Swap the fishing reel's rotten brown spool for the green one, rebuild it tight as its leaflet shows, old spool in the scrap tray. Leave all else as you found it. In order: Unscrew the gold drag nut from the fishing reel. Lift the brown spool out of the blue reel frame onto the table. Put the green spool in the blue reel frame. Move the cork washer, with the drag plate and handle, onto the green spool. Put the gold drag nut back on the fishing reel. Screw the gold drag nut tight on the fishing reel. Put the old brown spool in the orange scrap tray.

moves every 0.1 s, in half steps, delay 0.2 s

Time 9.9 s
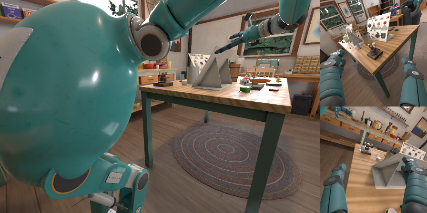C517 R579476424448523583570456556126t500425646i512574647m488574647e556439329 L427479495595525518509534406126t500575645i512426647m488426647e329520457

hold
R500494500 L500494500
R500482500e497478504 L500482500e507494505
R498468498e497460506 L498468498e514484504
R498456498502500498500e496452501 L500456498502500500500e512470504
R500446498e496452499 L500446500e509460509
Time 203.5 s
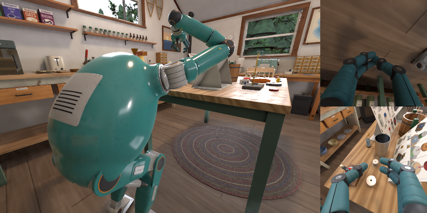C517 R536475491527557577594500466026t500478645i512521647m488521647e581481432 L348674502487593465594500465000t500504645i512497646m488497646e349553492

hold
hold
R500502500
hold
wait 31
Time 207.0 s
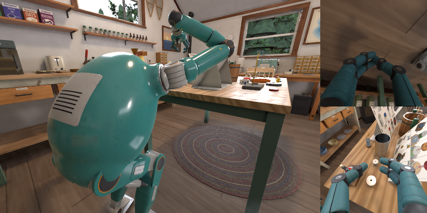C517 R536475491527557577594500466026t500478645i512521647m488521647e581481432 L348675502487593465594500465000t500504645i512497646m488497646e349553492

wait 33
L500500500500508500500
L500500500502516500500
L500498500502524500500
L500498498500530500500
L502498500500534500500
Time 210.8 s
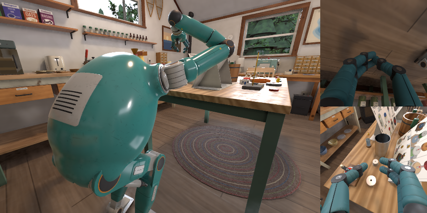C517 R536475491527557577594500466026t500478645i512521647m488521647e581481432 L348675502484593466591500458000t500504645i512497646m488497646e349553493

L502498500500536500500
L502498500500536500500
L500500498500536500500
L500500498500536500500
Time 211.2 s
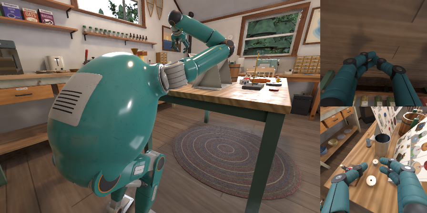C517 R536475491527557577594500466026t500478645i512521647m488521647e581481432 L348674502475593472574500433000t500504645i512497646m488497646e349551494

L502498498502536500500
L502498500502536500500
L500498500500536502500
L500498500500536502500
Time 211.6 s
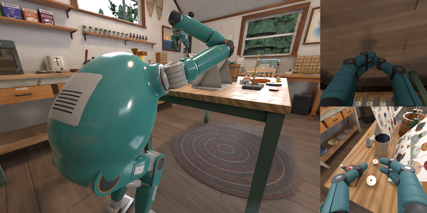C517 R536475491527557577594500466026t500478645i512521647m488521647e581481432 L348674502469593480555500417000t500504645i512497646m488497646e349550495

L500498498500536500500
L500500498500534500500
L500500498500534500500
L502500498500534500500
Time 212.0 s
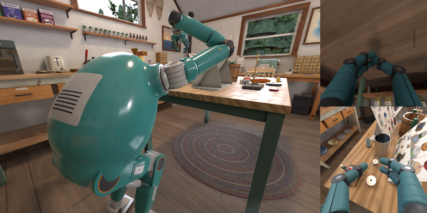C517 R536475491527557577594500466026t500478645i512521647m488521647e581481432 L348673502464593489530500405000t500504645i512497646m488497646e349549495

L500498498502532500500
L500500498502524500500
L500500500500516500500
L502500500500510500500
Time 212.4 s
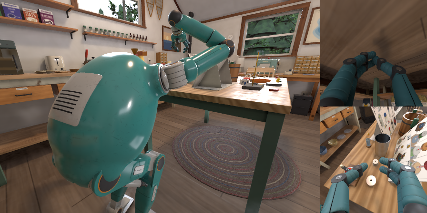C517 R536475491527557577594500466026t500478645i512521647m488521647e581481432 L348673501462593498506500400000t500504645i512497646m488497646e348549494

L500500500
hold
hold
hold
